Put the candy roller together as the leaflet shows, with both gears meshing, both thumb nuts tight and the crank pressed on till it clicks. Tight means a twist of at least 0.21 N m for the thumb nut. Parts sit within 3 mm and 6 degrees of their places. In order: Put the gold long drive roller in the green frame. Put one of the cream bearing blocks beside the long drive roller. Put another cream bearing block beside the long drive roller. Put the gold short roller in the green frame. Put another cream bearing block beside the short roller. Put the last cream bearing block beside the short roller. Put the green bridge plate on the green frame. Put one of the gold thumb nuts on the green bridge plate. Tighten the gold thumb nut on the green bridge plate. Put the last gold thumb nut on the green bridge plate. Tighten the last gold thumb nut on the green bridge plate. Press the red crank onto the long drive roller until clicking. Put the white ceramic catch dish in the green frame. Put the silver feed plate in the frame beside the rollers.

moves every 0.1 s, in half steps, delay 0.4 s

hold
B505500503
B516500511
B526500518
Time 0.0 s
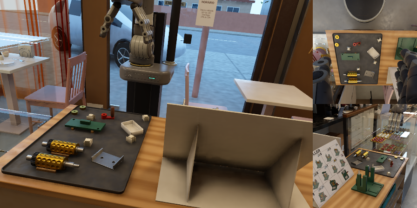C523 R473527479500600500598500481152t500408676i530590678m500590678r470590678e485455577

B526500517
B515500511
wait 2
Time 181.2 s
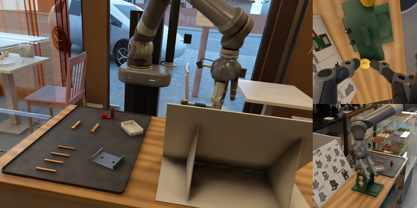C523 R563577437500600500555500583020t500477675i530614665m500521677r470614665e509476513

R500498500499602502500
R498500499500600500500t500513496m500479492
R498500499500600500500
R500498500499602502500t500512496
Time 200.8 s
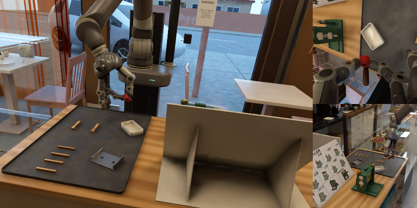C523 R477583463554584490416554501016t500479675i530596676m500518677r470595676e483462532

R564510477445450488500
R567514476445452486500
R570526473451456484500
R568544472458460482500
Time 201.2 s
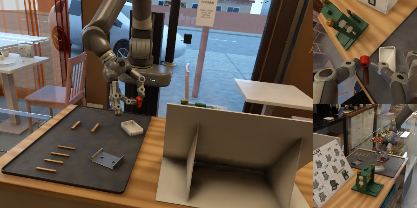C523 R490584459566574483433546441016t500479675i530595676m500518677r470595676e481463530

R561568474464466482500
R546574481473476486500
R528560489486490491500
R512538496495498496500
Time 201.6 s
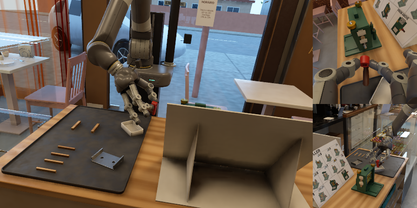C523 R505587453579559483466518408016t500479675i530595676m500518677r470595676e479468519

hold
hold
hold
hold
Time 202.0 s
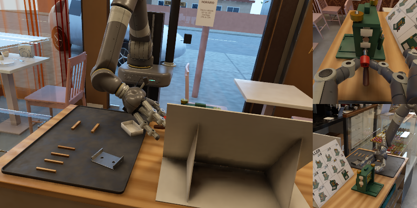C523 R516601449587548488486501401016t500479675i530595676m500518677r470595676e475482501

R504500500510500502500
R510500497518500503500
R512498496519500505500
R511500498519500505500
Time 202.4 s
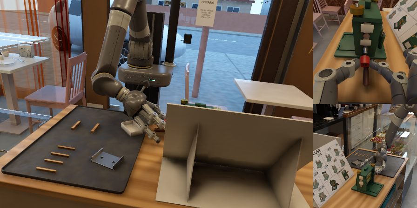C523 R516603449587547488486500401016t500479675i530595676m500518677r470595676e475483500

R507500498
hold
hold
hold
